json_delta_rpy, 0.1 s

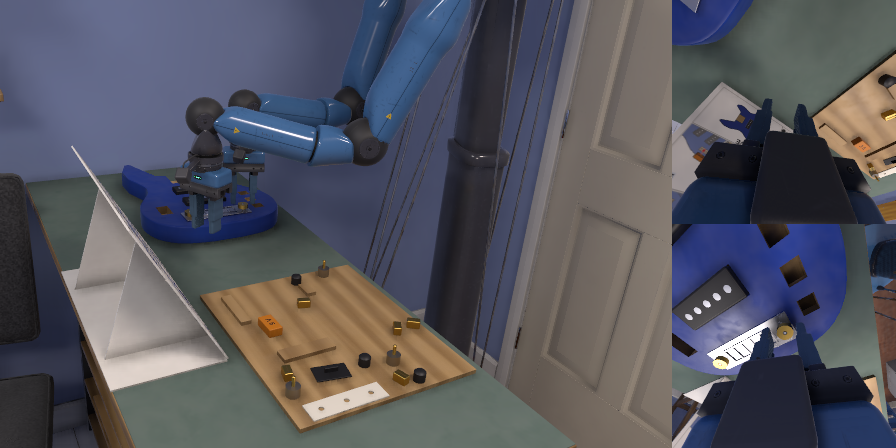R 455 -18 79, 0 0 -100, -100 0 0, 34. L 543 203 109, 0 0 -100, -77 64 0, 34. Base. Camera 553 1440 652, -20 -90 -40, -98 19 7

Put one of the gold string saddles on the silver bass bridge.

{"right": {"position": {"x": 1.7, "y": -6.6, "z": 8.5}, "rotation": {"roll": 0.0, "pitch": 0.0, "yaw": 2.8}}, "left": {"position": {"x": -3.9, "y": 12.2, "z": -0.2}, "rotation": {"roll": 0.0, "pitch": 0.0, "yaw": 4.7}}}
